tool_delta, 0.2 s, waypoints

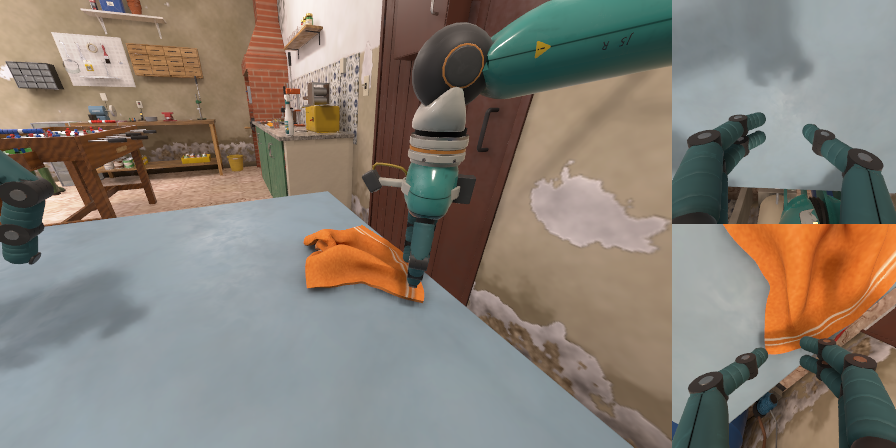R 114 202 283, 1 100 3, 33 -3 94, 35, tips 0 -27 145, 12 25 147, -12 25 147. L -282 100 154, 0 100 0, 92 0 39, 40, tips 0 29 145, 12 -28 147, -12 -28 147. Base. Head -23 26. Camera 248, 0 44 90, 100 0 0

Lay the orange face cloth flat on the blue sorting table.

R502498503500500500501t500500500i500500500m500500500 L500500500500500500499t500500500i500500500m500500500 B500500500
